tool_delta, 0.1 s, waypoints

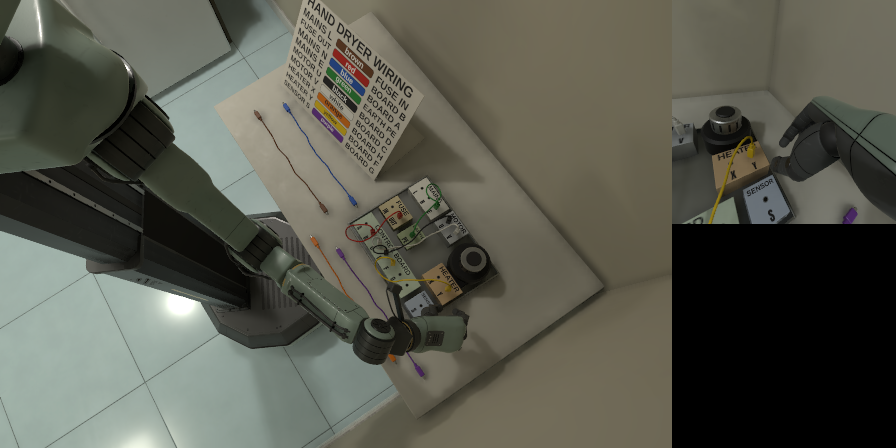R 176 1082 93, 23 90 38, 95 -12 -27, 8, tips 20 36 149, 21 76 150, 8 51 88, -13 48 80. Base. Camera 2045, -8 96 28, 100 8 0

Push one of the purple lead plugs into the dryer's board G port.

R486493501497484491501t501499499i500500500m500501501r500500500 B501500500
